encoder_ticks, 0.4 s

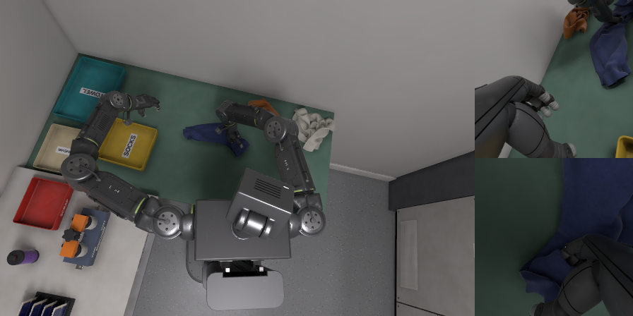R joints 94 -8 -139 61 129 -77 11, 439 -40 37, -67 -59 -45, 35 29 -89, 45, tips 13 7 105, 17 68 105, 4 62 103, -10 68 101, -23 73 92. L joints 93 66 -108 79 132 -50 -64, 551 347 133, 5 -7 -100, -54 84 -9, 45, tips 13 -10 104, 18 -68 105, 3 -68 105, -10 -68 102, -23 -70 92. Torso joints 713. Base. Camera 6 103 1213, 30 -11 -95, -2 -99 11
3121,1961,462,2739,3519,1174,2168,45,13,7,105,17,68,105,4,62,103,-10,68,101,-23,73,92,3104,2800,824,2950,3553,1482,1324,45,13,-10,104,18,-68,105,3,-68,105,-10,-68,102,-23,-70,92,713,0,0,2048

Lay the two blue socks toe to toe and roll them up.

3107,1959,464,2717,3521,1171,2156,65,13,7,104,18,78,104,1,95,102,-9,81,101,-23,73,92,3103,2794,825,2940,3556,1477,1322,45,13,-10,104,17,-69,105,3,-68,105,-10,-68,102,-23,-70,92,712,0,0,2048
